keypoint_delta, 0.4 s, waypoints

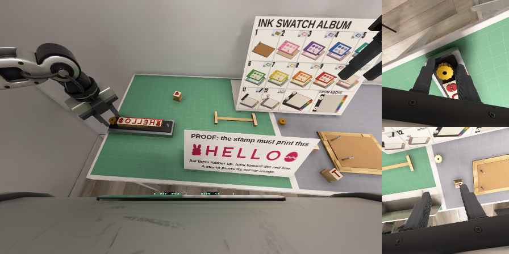R 373 178 246, 0 100 0, 100 0 -3, 47. L -282 372 257, 0 100 0, 66 0 75, 34. Base. Head 0 59. Camera 419, 0 86 52, 100 0 0

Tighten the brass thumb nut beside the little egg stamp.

R499500500501499500501499499 L500500498473500513527500487 B500500500
